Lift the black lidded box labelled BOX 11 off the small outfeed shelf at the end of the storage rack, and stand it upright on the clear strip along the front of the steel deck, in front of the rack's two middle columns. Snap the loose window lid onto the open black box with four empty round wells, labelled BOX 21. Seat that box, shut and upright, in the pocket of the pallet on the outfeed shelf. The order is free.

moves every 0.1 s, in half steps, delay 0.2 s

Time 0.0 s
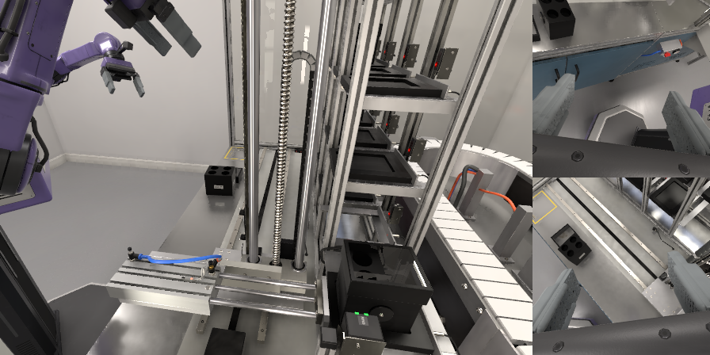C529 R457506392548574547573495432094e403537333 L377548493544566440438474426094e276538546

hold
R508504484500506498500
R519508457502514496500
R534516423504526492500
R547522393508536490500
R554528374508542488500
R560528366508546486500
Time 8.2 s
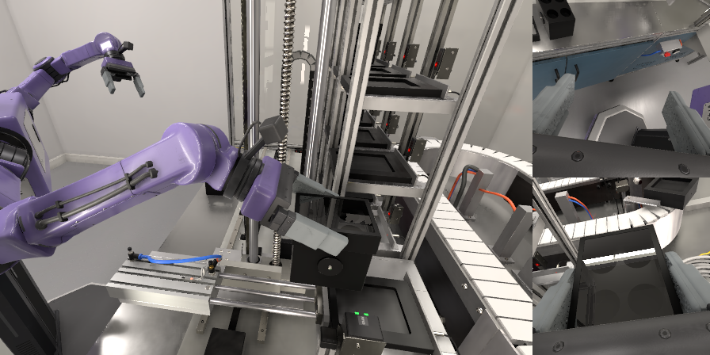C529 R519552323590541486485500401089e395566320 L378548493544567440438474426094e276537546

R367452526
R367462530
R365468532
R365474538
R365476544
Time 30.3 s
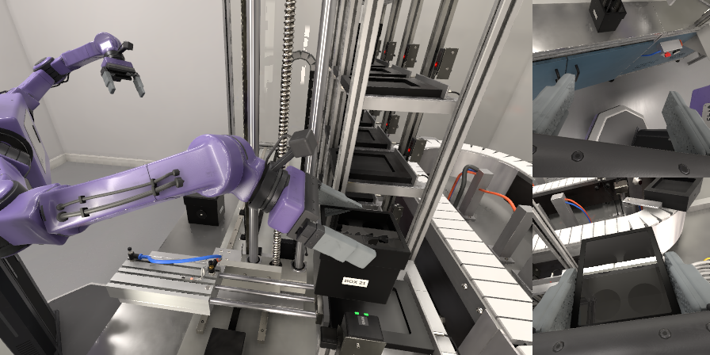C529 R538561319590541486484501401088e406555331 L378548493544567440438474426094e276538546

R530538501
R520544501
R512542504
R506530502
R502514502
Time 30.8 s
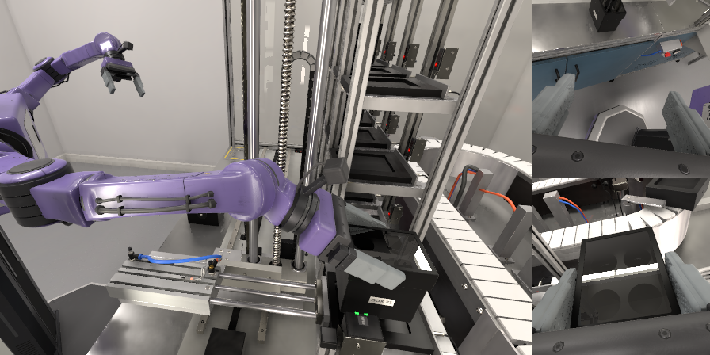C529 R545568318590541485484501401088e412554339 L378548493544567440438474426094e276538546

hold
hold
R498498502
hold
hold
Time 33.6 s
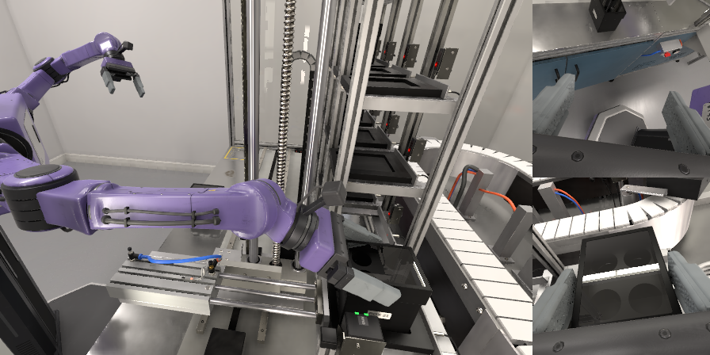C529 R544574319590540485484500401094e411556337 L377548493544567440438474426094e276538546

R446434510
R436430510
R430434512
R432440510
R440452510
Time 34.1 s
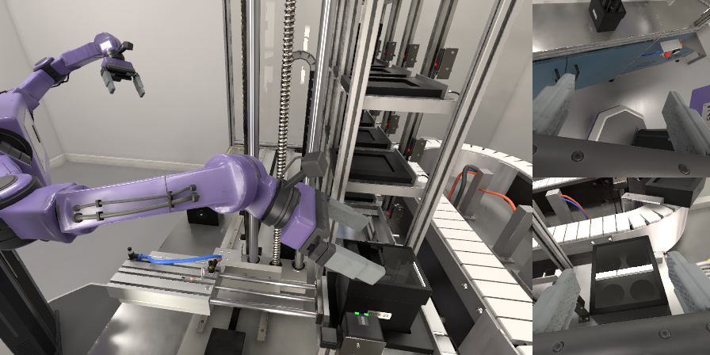C529 R535562320590540485484500401094e402559326 L377548493544566440438474426094e276538546

R450462507
R468476505
hold
hold
hold
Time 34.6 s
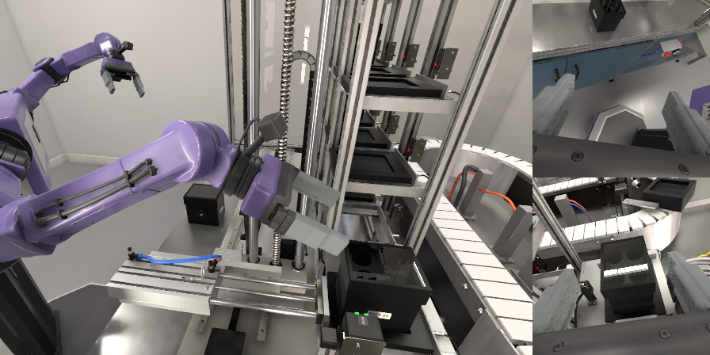C529 R524553322590540485484500401094e397564322 L377548493544567440438474426094e276538546

hold
hold
hold
hold
hold
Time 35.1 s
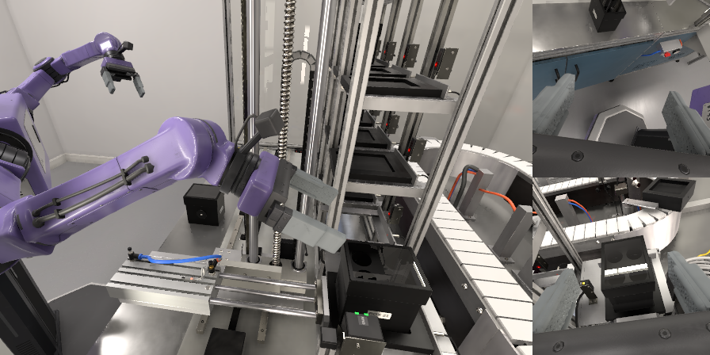C529 R524553322590540485484500401094e397564322 L377548493544567440438474426094e276538546

hold
hold
hold
hold
hold
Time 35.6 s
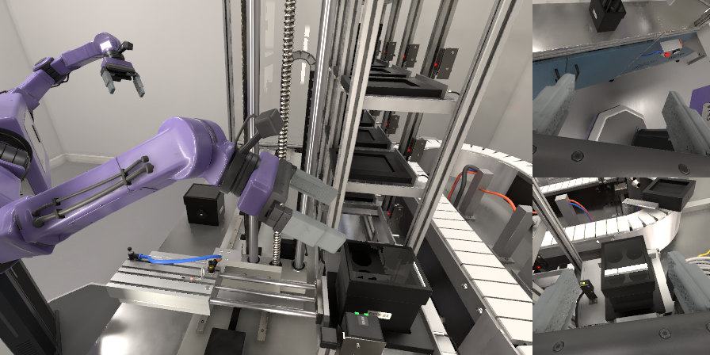C529 R524553322590540485484500401094e397564322 L377548493544567440438474426094e276538546

done
